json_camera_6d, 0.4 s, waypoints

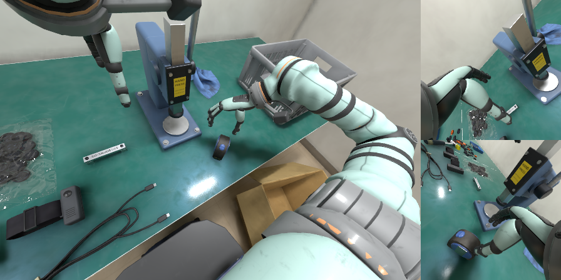R 37 -38 420, -25 67 70, -94 -35 0, 60, tips 13 3 105, 18 76 105, 3 76 105. L -147 -95 222, -19 51 84, 53 77 -36, 81, tips 13 10 103, 18 -89 104, 3 -90 105. Camera 424, 19 -51 -84
{"right": {"position": [0.037, -0.038, 0.420], "rotation": [-0.247, 0.660, -0.709, -0.937, -0.349, 0.001], "gripper": 0.060, "thumb": [0.013, 0.003, 0.105], "index": [0.018, 0.076, 0.105], "middle": [0.003, 0.076, 0.105]}, "left": {"position": [-0.147, -0.095, 0.222], "rotation": [0.829, -0.372, 0.417, 0.525, 0.773, -0.356], "gripper": 0.081, "thumb": [0.013, 0.010, 0.103], "index": [0.018, -0.089, 0.104], "middle": [0.003, -0.090, 0.105]}}

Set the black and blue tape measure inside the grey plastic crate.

{"right": {"position": [0.048, -0.012, 0.407], "rotation": [-0.244, 0.657, -0.713, -0.939, -0.345, 0.004], "gripper": 0.062, "thumb": [0.013, 0.002, 0.105], "index": [0.018, 0.076, 0.105], "middle": [0.003, 0.077, 0.105]}, "left": {"position": [-0.147, -0.096, 0.222], "rotation": [0.830, -0.373, 0.415, 0.525, 0.774, -0.354], "gripper": 0.081, "thumb": [0.013, 0.010, 0.103], "index": [0.018, -0.089, 0.104], "middle": [0.003, -0.090, 0.105]}}
